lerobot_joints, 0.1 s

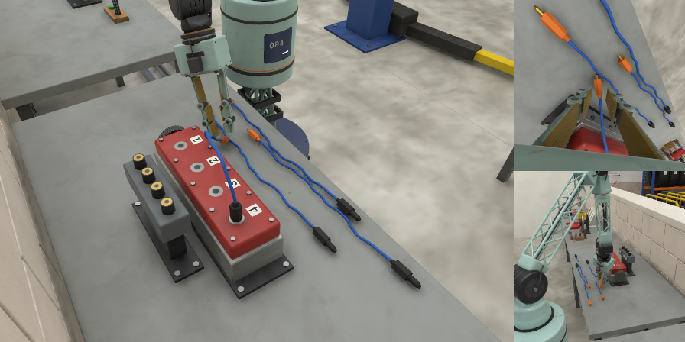R joints 53 42 136 126 23 52, 489 -438 65, 41 -3 -91, 71 63 30, 36. Torso joints 155. Camera 1327 -846 798, -61 38 -70, 53 85 0
{"j1.pos": 53.2, "j2.pos": 41.5, "j3.pos": 135.5, "j4.pos": 126.0, "j5.pos": 22.7, "j6.pos": 52.2, "grip.pos": 21, "t1.pos": 155.0}

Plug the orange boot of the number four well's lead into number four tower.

{"j1.pos": 53.0, "j2.pos": 43.6, "j3.pos": 135.2, "j4.pos": 129.8, "j5.pos": 23.8, "j6.pos": 48.3, "grip.pos": 21, "t1.pos": 155.0}
